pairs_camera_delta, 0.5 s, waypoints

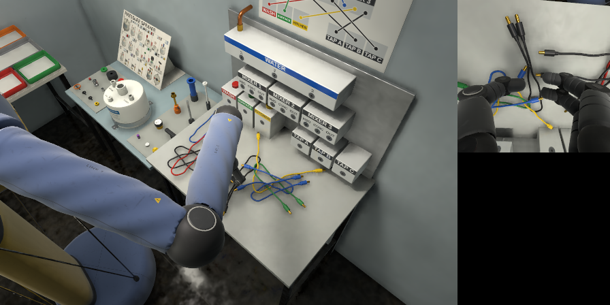R 1 91 1271, 12 54 83, -72 -53 45, 27, tips 0 -26 158, 15 24 160, -15 24 160. Base. Camera 1961, -6 -60 -80

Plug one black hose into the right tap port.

position x=-4 y=-9 z=+19 rotation rx=+2.2 ry=+19.6 rz=+26.8 grip=-1 thumb thumb_x=+0 thumb_y=-1 thumb_z=+0 index index_x=+0 index_y=+0 index_z=+0 middle middle_x=+0 middle_y=+0 middle_z=+0 | base forward=+0 left=+0 turn_left=+0.0
